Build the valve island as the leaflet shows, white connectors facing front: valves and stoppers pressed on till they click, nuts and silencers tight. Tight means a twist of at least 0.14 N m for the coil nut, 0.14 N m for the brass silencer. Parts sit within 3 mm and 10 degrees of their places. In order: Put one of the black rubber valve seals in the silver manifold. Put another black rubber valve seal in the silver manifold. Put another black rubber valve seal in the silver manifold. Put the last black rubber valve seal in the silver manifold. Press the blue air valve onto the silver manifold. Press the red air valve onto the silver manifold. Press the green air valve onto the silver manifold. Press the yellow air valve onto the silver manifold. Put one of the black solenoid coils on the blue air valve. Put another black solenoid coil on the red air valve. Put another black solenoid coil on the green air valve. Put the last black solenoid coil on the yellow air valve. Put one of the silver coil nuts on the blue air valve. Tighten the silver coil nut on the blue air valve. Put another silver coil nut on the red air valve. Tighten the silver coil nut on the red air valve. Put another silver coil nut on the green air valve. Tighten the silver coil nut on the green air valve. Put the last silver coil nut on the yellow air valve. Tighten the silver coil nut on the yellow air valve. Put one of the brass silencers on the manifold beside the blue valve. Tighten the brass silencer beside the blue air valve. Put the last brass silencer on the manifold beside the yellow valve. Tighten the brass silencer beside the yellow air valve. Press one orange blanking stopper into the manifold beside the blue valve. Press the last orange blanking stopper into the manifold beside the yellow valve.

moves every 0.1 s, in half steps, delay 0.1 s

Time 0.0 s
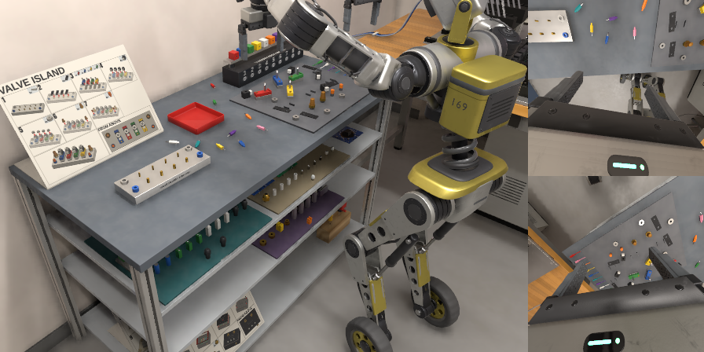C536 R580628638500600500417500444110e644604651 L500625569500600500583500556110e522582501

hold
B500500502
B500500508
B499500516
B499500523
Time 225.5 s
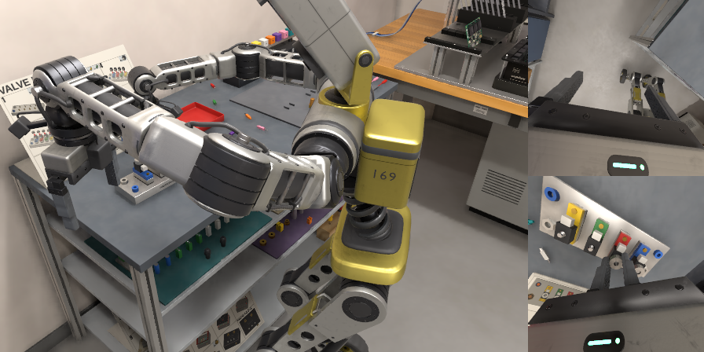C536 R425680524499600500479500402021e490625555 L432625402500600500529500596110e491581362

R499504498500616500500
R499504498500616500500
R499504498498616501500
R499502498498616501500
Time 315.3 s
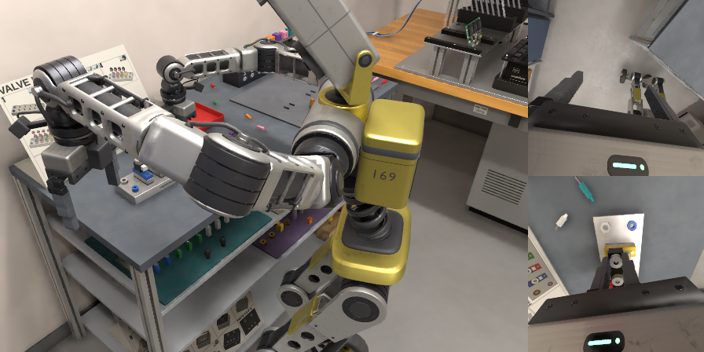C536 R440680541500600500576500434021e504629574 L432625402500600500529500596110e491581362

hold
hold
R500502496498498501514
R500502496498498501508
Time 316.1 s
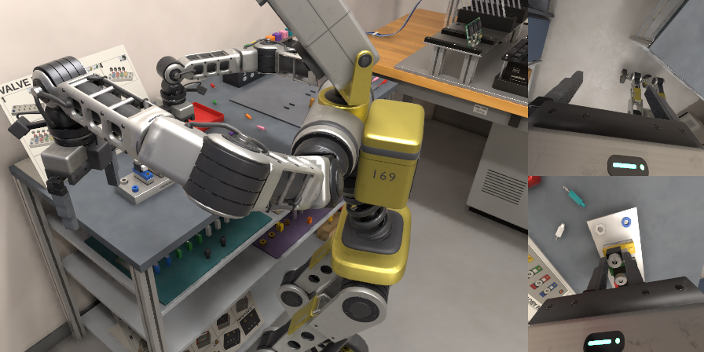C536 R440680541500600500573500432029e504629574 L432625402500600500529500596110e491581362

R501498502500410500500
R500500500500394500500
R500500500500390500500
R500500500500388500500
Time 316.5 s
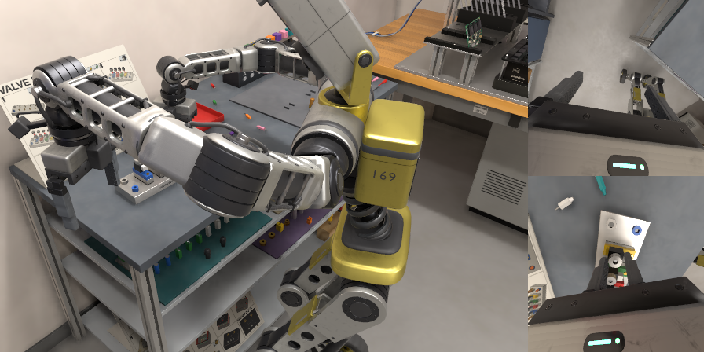C536 R440680541500600500598500481029e504629574 L432625402500600500529500596110e491581362

R500500500500390500500
R500500500500390500500
R500500500500390500500
R500500500500390500500
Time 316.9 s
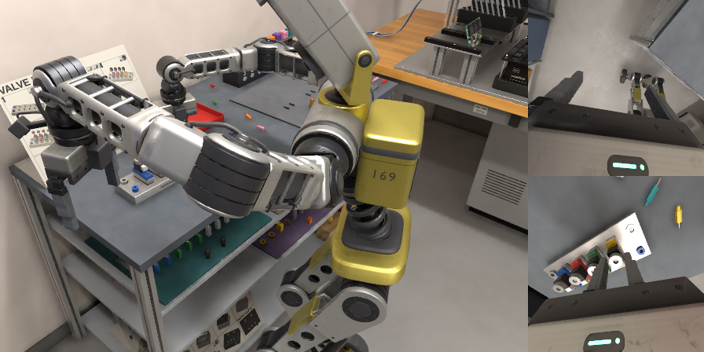C536 R440680541500600500579500561029e504628574 L432625402500600500529500596110e491581362

R500500500500390500500
R500500500500388500500
R500500500500388500500
R500500500500390500500
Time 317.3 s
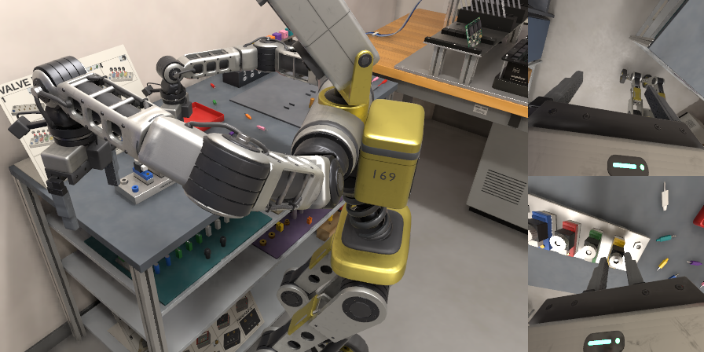C536 R440680541500600500507500600029e504628574 L432625402500600500529500596110e491581362

R500500500500390500500
R500500500500390500500
R500500500500390500500
R500500500500390500500
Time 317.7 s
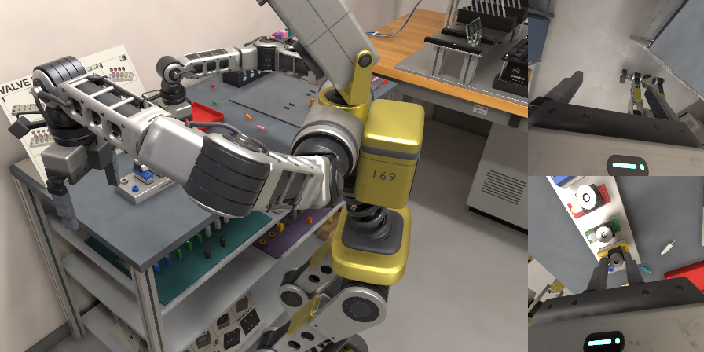C536 R440680541500600500430500571029e504627574 L432625402500600500529500596110e491581362

R500500500500390500500
R500500500500390500500
R500500500500388500500
R500500500500388500500
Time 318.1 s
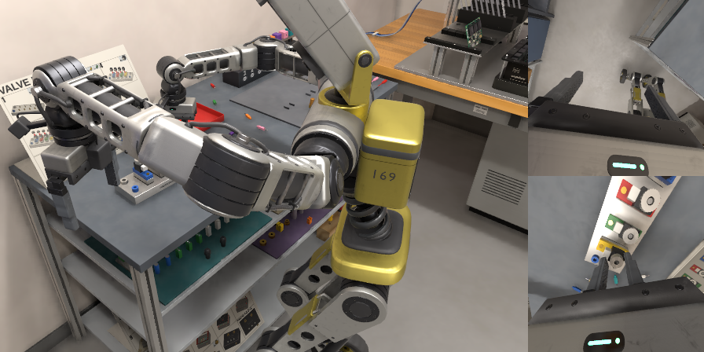C536 R440680541500600501401500485029e504627575 L432625402500600500529500596110e491581362

R500498500499390498500
R500498500499390498500
R500500500500390500500
R503502501500390500500
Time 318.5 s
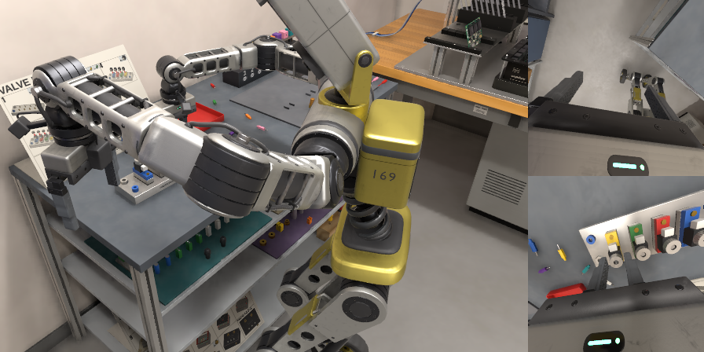C536 R440680541500600500438500422029e504626574 L432625402500600500529500596110e491581362

R502500499500398500500
R499500498500436500500
R500500500500478500485
hold
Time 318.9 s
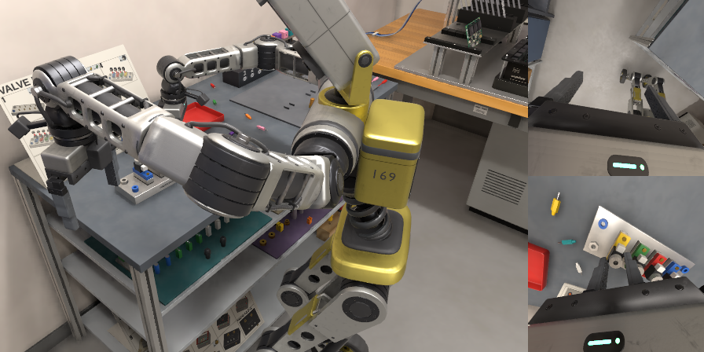C536 R440680541500600500503500400029e504626575 L432625402500600500529500596110e491581362

R500500500500500500500
hold
R499500498500508500500
R499500498500548500492e500494500
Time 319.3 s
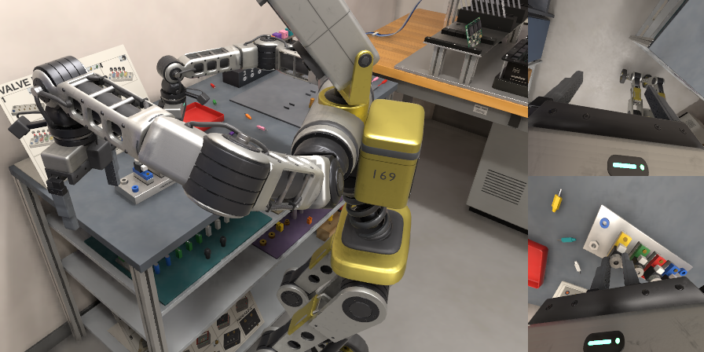C536 R440680541500600500503500400021e504626575 L432625402500600500529500596110e491581362

R499500498500590500500
R500500500500608500500
R500500500500612500500
R500502500500612500500
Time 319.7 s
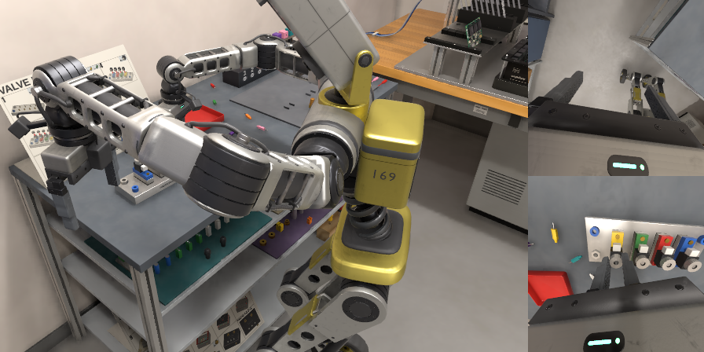C536 R440680541500600500440500420021e504626575 L432625402500600500529500596110e491581362

R498502501500612500500
R499502503500612500500
R501502502500612500500
R501502502500614500500
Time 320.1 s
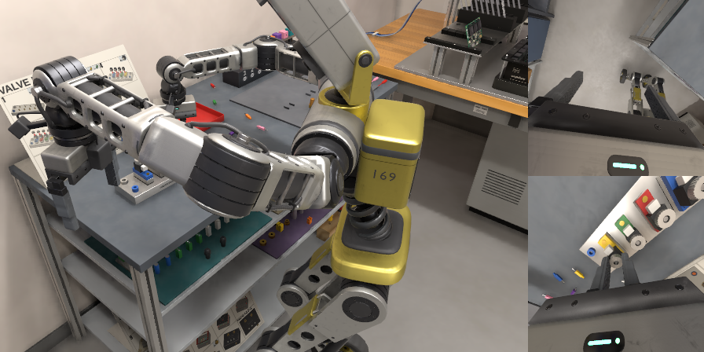C536 R440680541500600500402500482021e504627574 L432625402500600500529500596110e491581362

R501502502500614500500
R502502504500612500500
R503502503500612500500
R503500501500612500500e503496503
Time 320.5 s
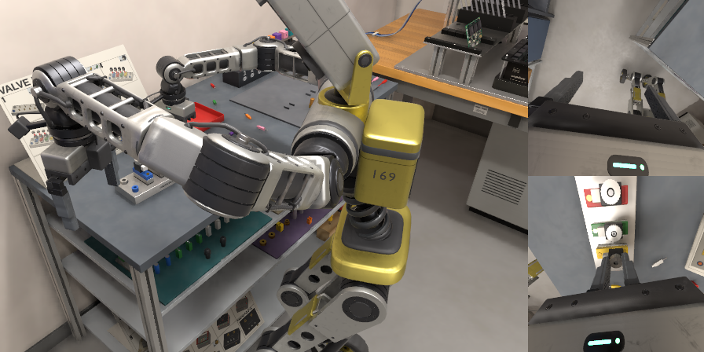C536 R439680541499600500429500571021e504628574 L432625402500600500529500596110e491581362

R504500500499612498500
R504502500499612498500
R504502500499612498500
R506502499499612498500
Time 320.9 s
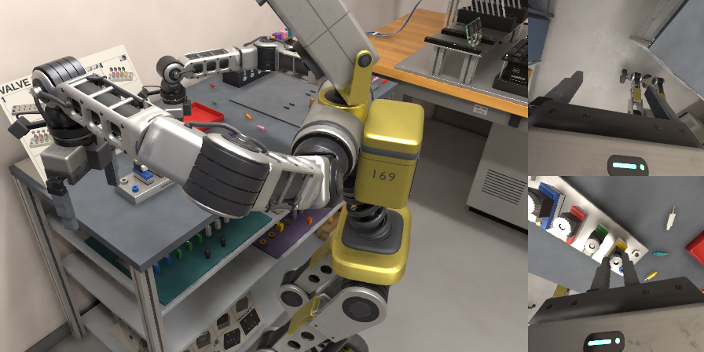C536 R439680541499600500497500600021e504627575 L432625402500600500529500596110e491581362

R506500499499612498500
R506502498499612498500
R506502498499612498500
R503502497497612499500
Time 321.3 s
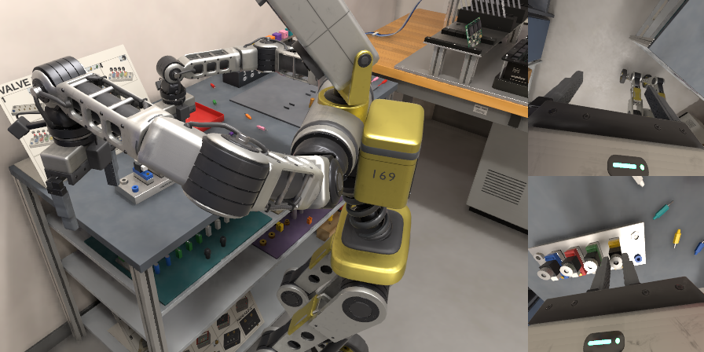C536 R440680542499600501580500559021e504628574 L432625402500600500529500596110e491581362

R503502497497612499500
R503502497499612498500
R503502497500612500500
R500500496498612501500
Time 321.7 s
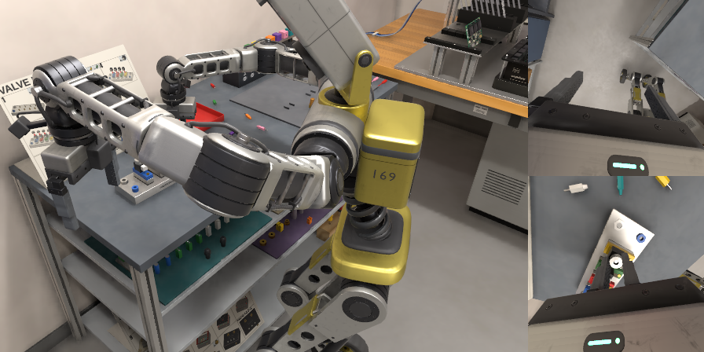C536 R440680542500600500599500488021e504629574 L432625402500600500529500596110e491581362

R500500496498604501500
R500500496500564500500
hold
R500500496498502501500
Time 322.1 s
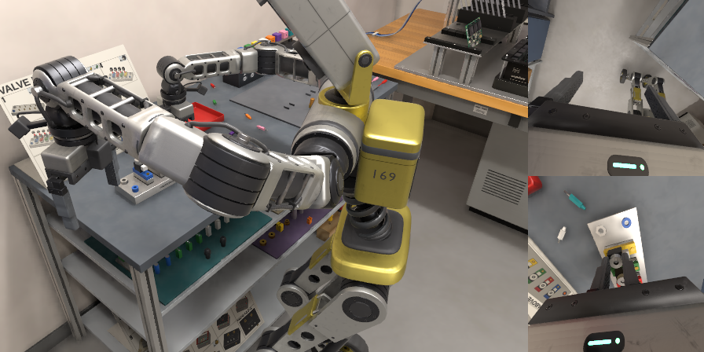C536 R440680541500600501567500426021e504630574 L432625402500600500529500596110e491581362

hold
R500500496500500500515
R498500496500498500508
R500500500498490501500
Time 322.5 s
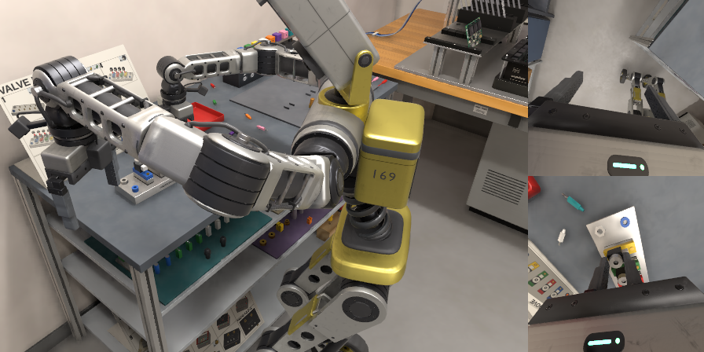C536 R440680541500600501567500426036e504630574 L432625402500600500529500596110e491581362

R500500500498452501500
R500500500500412500500
R498500501500394500500e501488502
R500500500500390500500
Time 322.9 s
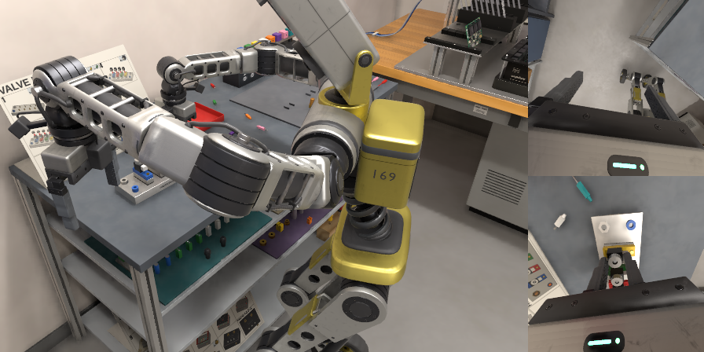C536 R440680541500600500593500463029e504629574 L432625402500600500529500596110e491581362

R501500502500390500500
R500500500500388500500
R500500500500388500500
R499500498500390500500
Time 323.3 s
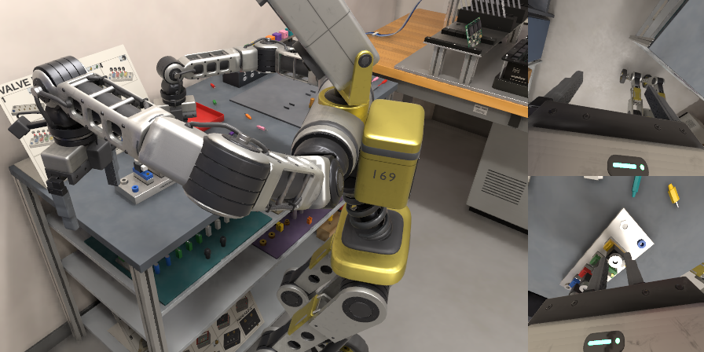C536 R440680541500600500593500536029e504629574 L432625402500600500529500596110e491581363

R500500500500390500500
R500500500500390500500
R498500501500390500500
R500500500500390500500
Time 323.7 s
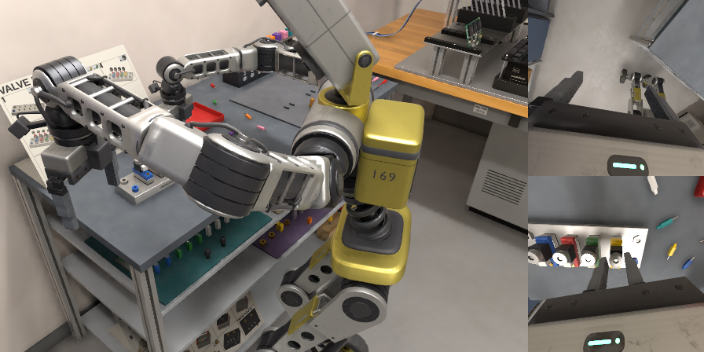C536 R440680541500600500525500597029e504628574 L432625402500600500529500596110e491581363

R500500500500390500500
R501500502500388500500
R500500500500388500500
R500500500498390501500
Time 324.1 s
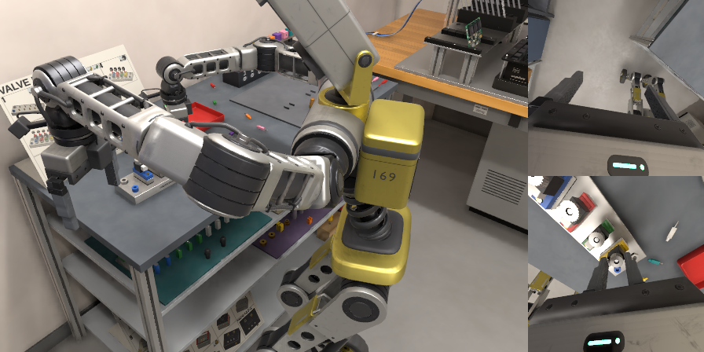C536 R440680541500600500453500588029e504628574 L432625402500600500529500596110e491581363

R500500500498390501500
R500500500500390500500
R500500500500390500500
R500500500500390500500
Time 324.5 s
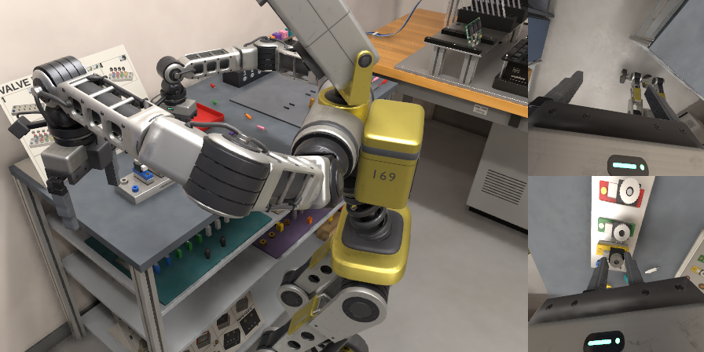C536 R440680541500600500403500524029e504627574 L432625402500600500529500596110e491581363

R500500500500390500500
R500500500500390500500
R500500500500388500500
R500500500500388500500e497490499
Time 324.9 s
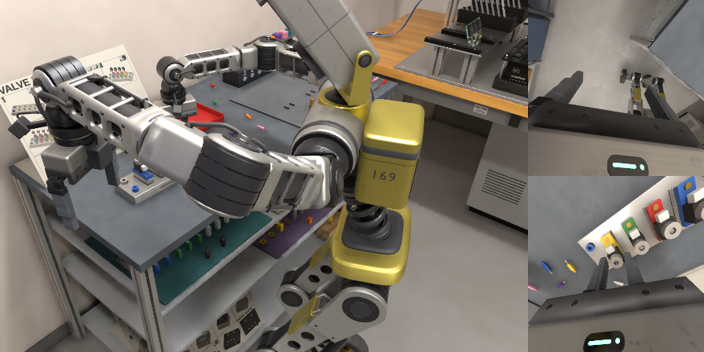C536 R440680541500600500418500443029e504627574 L432625402500600500529500596110e491581363

R500500500500390500500
R500500500500398500500
R501500502500436500500
R501500502500478500485
